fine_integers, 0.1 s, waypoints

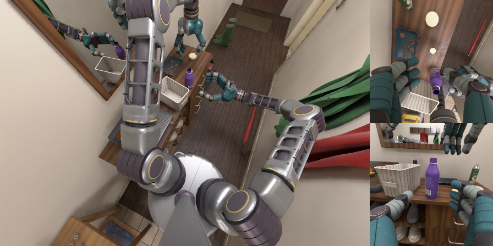R 730 181 91, -5 100 -6, 100 6 5, 116, tips 0 -73 232, 37 71 234, 0 71 234, -37 71 234. L 844 372 248, -1 0 -100, 25 -97 0, 74, tips 0 53 232, 37 -50 234, 0 -50 234, -37 -50 234. Camera 33 27 1020, 35 17 -92, 43 -91 0
72966,18104,9087,-11843,-13140,-11786,11579,0,-7313,23192,3685,7096,23438,0,7096,23437,-3685,7096,23437,84361,37208,24754,-31155,-3890,199,7398,0,5271,23155,3685,-4958,23432,0,-4957,23432,-3685,-4957,23432

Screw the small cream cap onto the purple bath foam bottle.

72765,18728,7846,-12057,-12303,-12052,11641,0,-7416,23194,3685,7058,23439,0,7058,23439,-3685,7059,23439,85905,36701,24139,-31200,-4029,44,7470,0,5320,23163,3685,-4975,23436,0,-4975,23436,-3685,-4975,23436
